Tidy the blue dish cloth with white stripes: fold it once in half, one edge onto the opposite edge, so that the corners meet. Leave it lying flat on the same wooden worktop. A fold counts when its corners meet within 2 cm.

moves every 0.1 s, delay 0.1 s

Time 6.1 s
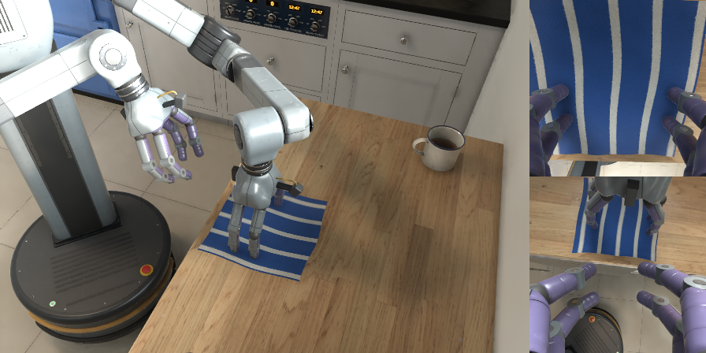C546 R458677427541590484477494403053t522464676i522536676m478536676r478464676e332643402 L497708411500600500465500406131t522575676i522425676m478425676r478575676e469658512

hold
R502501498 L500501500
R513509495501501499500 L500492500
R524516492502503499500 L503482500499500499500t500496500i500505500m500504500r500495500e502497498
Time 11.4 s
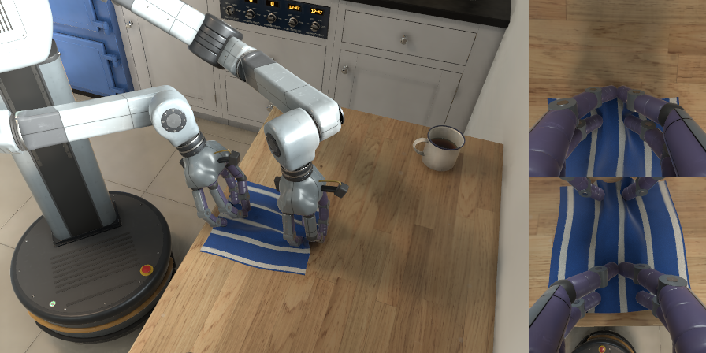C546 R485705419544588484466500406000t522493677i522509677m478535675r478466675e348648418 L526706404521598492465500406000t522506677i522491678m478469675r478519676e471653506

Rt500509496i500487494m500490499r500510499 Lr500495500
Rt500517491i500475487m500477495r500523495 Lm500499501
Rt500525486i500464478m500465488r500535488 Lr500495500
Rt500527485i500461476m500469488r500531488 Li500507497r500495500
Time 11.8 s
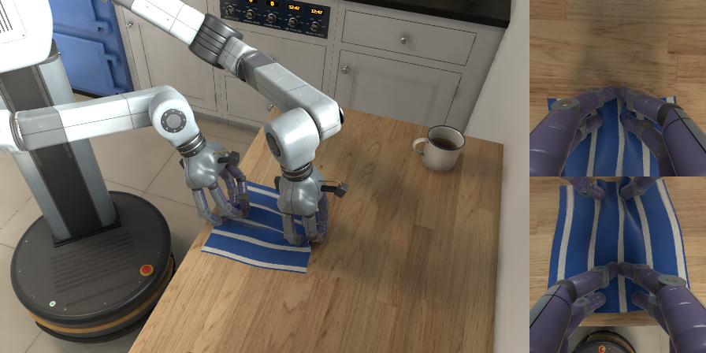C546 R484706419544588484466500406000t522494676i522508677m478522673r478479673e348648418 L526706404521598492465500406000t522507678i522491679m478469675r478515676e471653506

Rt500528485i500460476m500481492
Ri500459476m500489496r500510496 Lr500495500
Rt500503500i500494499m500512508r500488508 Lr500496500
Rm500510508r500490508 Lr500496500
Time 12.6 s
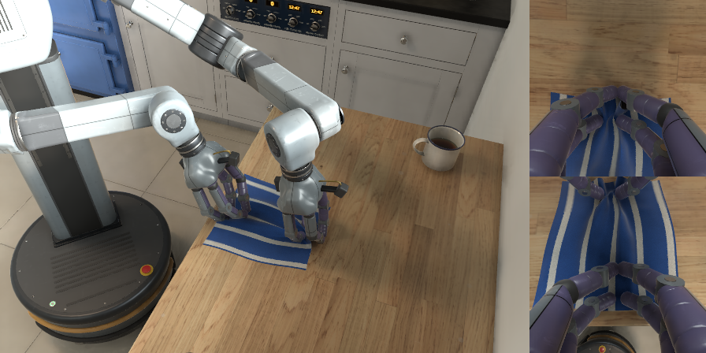C546 R484705419544588484466500406000t522494678i522509678m478513674r478488674e348648418 L526707404521598492465500406000t522507678i522492678m478470675r478506675e471653506

Rm500498501r500502501 Lr500496500
Rm500498501 Lt500492496i500512495m500505499r500496498
Rm500497501r500503501 Lt500484492i500523488m500516495r500486492
Rm500497501r500503501 Lt500476487i500535480m500529490r500476485
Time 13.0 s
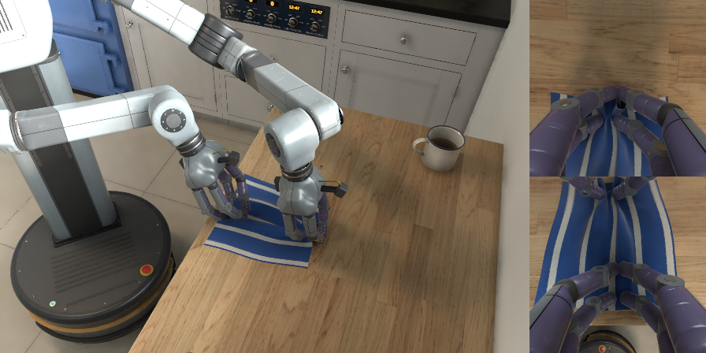C546 R484705419544588484466500406000t522494678i522509678m478511675r478489675e348648418 L526707404521598493465500406000t522506677i522492678m478471675r478502675e471653506

Rm500496500r500504500 Lt500472484i500541474m500533487r500473482
Rm500496500r500504500 Lt500472484m500525490r500479486
Rm500495500r500505500 Li500541474
Lt500472484
R500506499m500495500r500505500
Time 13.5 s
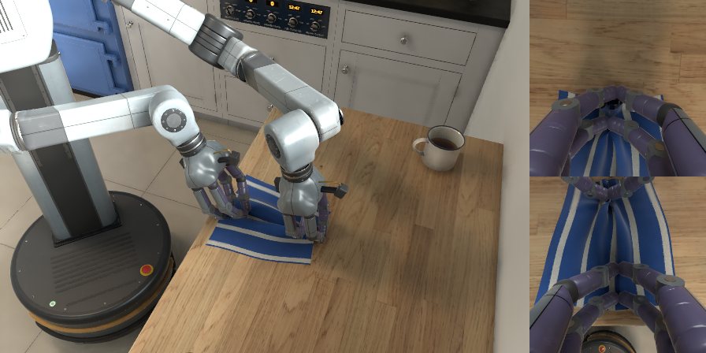C546 R485705419544588484466500406000t522494678i522509678m478509676r478492676e348648418 L526707404521597493465500406000t522505677i522492678m478481672r478495670e471653506

Rm500494499r500506499
Rm500493499r500506499
Rt500514493i500480490m500484492r500515492
Rt500523488i500467482m500472484r500528484
Rt500529483i500459474m500464477r500536477
hold
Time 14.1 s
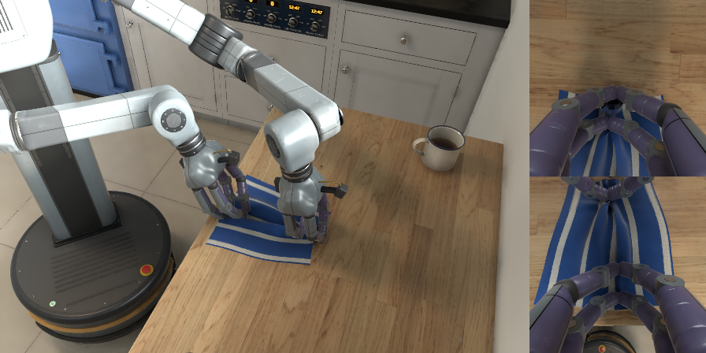C546 R485705419544588484466500406000t522495677i522508678m478507676r478494676e348648418 L526707404521598493465500406000t522505677i522492678m478481672r478495670e471653506

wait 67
Rt500523486i500464478m500469481r500531481 Lt500476486i500537477m500522491r500482488
Rt500503494i500487490m500491492r500509492 Lt500497494i500513490m500507497r500504499
Rt500480500i500518498m500520500r500479500 Lt500520499i500482497m500488502r500532505
Rt500467500i500525499m500532501r500473501 Lt500534500i500476499m500479504r500542506
Ri500529501m500536502r500464502 Lt500530502i500471502m500474505r500545505
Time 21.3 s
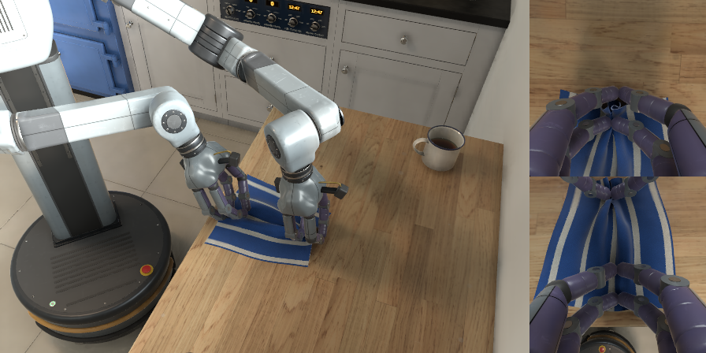C546 R485706419544588484465500406007t522486675i522512674m478511673r478490673e348648418 L526707404521598493465500406006t522514675i522488674m478480672r478507671e471653506

Rt500482500i500522501m500534501r500465501 Lt500518500i500478501m500477503r500538502
Ri500512500m500526500r500472500 Lm500482502r500528500
Rm500518500r500480500 Lm500485501r500519499
Ri500502500 Lr500510500
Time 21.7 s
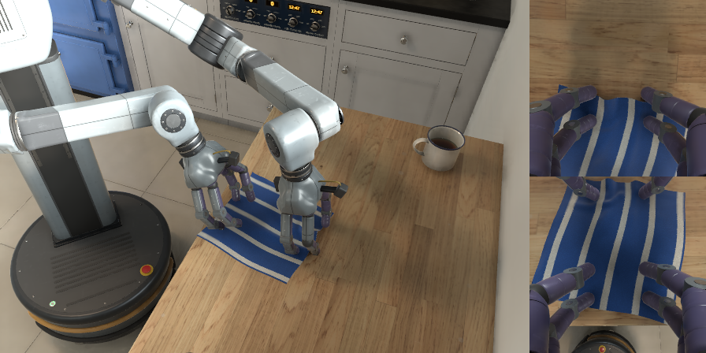C546 R484705419544588484465500406058t522461676i522539676m478546674r478454674e348648418 L525707403521598492465500406058t522539676i522462676m478461675r478550675e471653506

Rm500506501r500493501 Lm500489502r500501501
Rm500501501r500498501 Lr500488501
Rm500499502r500501501 Lm500493502r500485501
Rm500496502r500503501 Lm500495502r500483501
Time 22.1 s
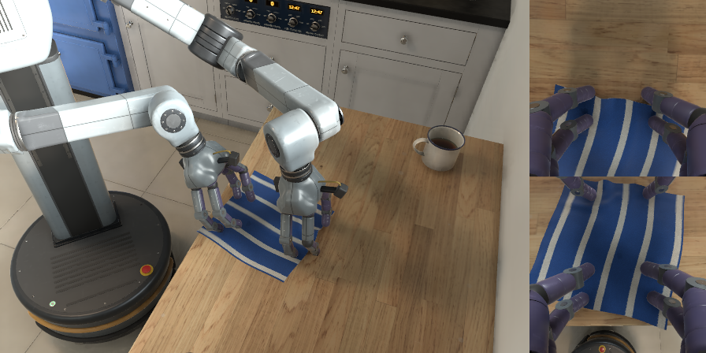C546 R484705419544588484465500406059t522461676i522540676m478551675r478449675e348648418 L525706403521598493465500406060t522540676i522461676m478456676r478551675e471653506

Rm500494502r500506501 Lr500487500
Rm500493501r500508501 Lm500497501r500490500
R501506499m500491501r500510501 Lm500498501r500493500
Rm500489500r500510501 Lm500498501
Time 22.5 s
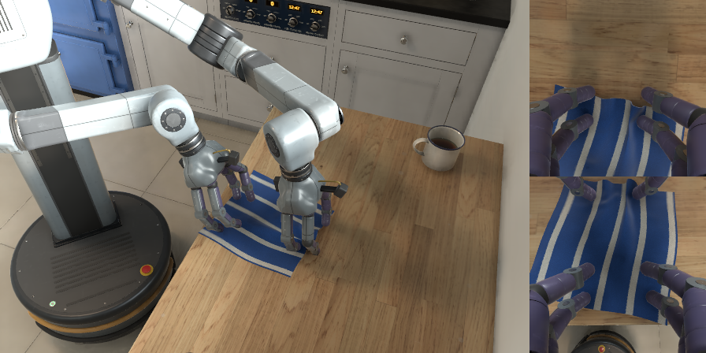C546 R484705419544588483465500406059t522461676i522540676m478549676r478451676e348648418 L526706404521598493465500406060t522540676i522461676m478456676r478536676e471653506

Rm500488500r500511500 Lm500499501r500498500
Rm500488500r500510500 Lm500499501r500499500
R500506496500498500500r500510500 L501506501499498500500m500500501r500501500
R499506493500496500500m500492500r500507500 L501506501499495500500m500500501r500502500
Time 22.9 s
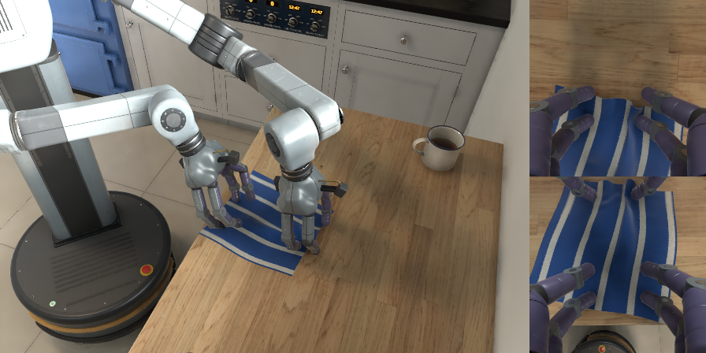C546 R484705419544588484466500406059t522461676i522540676m478541676r478460676e348648418 L526706404521598493466500406060t522540676i522461676m478457676r478535676e471653506

R497506490500493500500m500494499e493498491 L501506501500493500500m500500501r500503500
R496506486500491500500 L499506501500492500500m500500501r500504500
R495506484500491500500m500500499 L498505500499491500500m500500501
R495506484499492500500m500504500 L498505500499491500500r500504500
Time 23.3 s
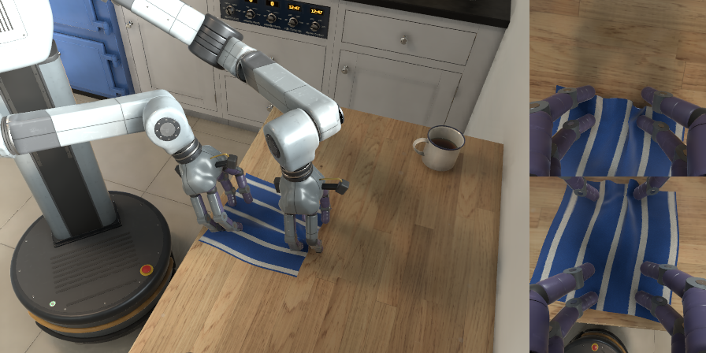C546 R483705416546588489476501403059t522461676i522540676m478533676r478461676e346647415 L526706405522597495476501403060t522540676i522461676m478459676r478537676e471653505

R497505488499493500500m500506501r500504500 L499506500499493500500
R498506491499495501500r500504499 L499506500499495500500m500501500r500501500
R499501494m500505501r500503499 L499501500
R499491496 L499491500
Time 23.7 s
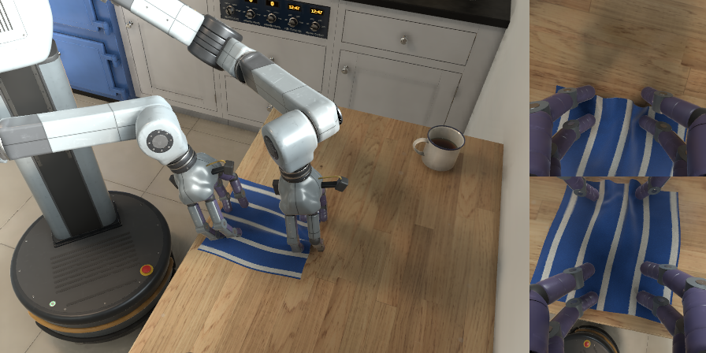C546 R482705412547588494485501401059t522461676i522540676m478536675r478463676e343646412 L526706405522597497484501401060t522540676i522461676m478459676r478540676e471653505

R501486501499502500500t500505500i500495500m500496500r500506500 L498487500500501502500t500495500i500505500m500505500r500495500
R502489508500505500500m500495500r500504501 L493489501501505506500m500505500
R503494512500507500500t500505500i500495500m500494500 L489495503502508509500t500495500m500506500
R504497513500509500500t500501500i500499500m500499500r500500501 L489498503502508510500t500495500i500505500m500506500r500495500
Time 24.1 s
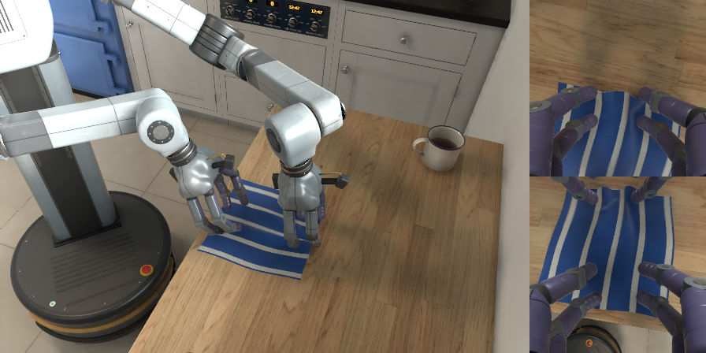C546 R483701413546588491480500402052t522465676i522536676m478535676r478468676e344645412 L523702405516599497479500402052t522535676i522464676m478463676r478537676e472652505

R504498512499509500500t500506498i500493498m500493498r500507498e507498506 L490500502502508510500t500499500i500501500m500502499r500499500
R504498512499509500500t500502500i500497500m500498500r500501500e508497506 L490500502503509510500t500494499i500509499m500509498r500491499
R503497509500507500500t500504499i500494499m500494499r500506498 L492499502502507507500t500499500i500502500m500502500r500498500
Rt500499501i500500501m500501501r500497501 L496499501501503503500t500495499i500506499m500507499r500494499
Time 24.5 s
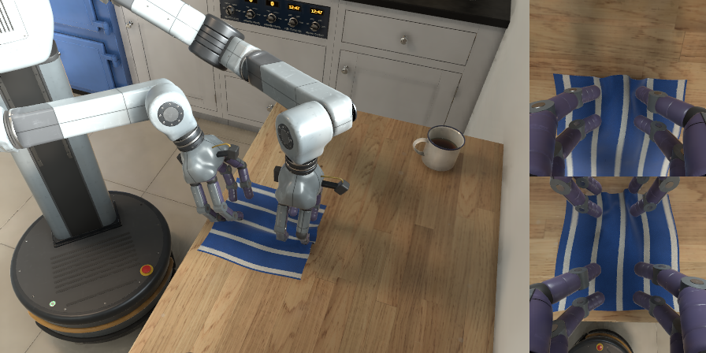C546 R485700418544588484467500406043t522469675i522531675m478531675r478471676e347645415 L519702406502600499467500406042t522531675i522469675m478470675r478531675e472651502

L499499501t500501501i500498501m500498501r500501501
hold
hold
Lt500501500r500501500
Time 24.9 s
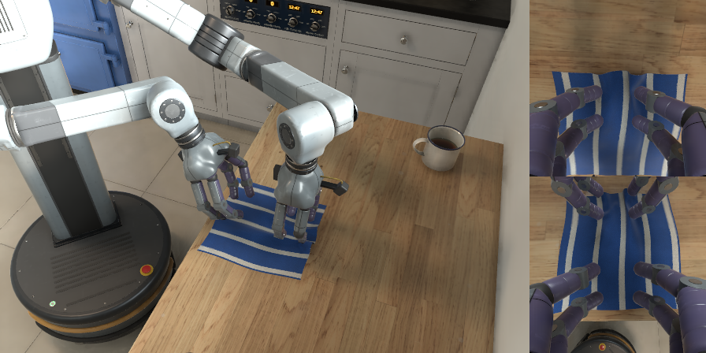C546 R485699419544588484466500406044t522468676i522531676m478531676r478469676e348645416 L518702407500600500466500406042t522531676i522469676m478470676r478531676e472651502

L500501500i500499500
R499502500 L499507498
R499505499 L498513496
R499506498 L498515496
R500505499 L499512498
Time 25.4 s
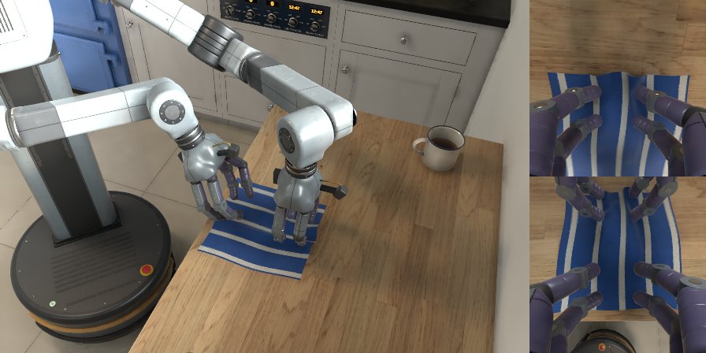C546 R484700419544588484466500406044t522468676i522531676m478531676r478469676e348645416 L518705406500600500466500406044t522531676i522468676m478469676r478531676e471651501

R500503500 L500508500
R500501501 L500505501
Lm500499500
L500505500t500495500i500505500m500505500r500495500
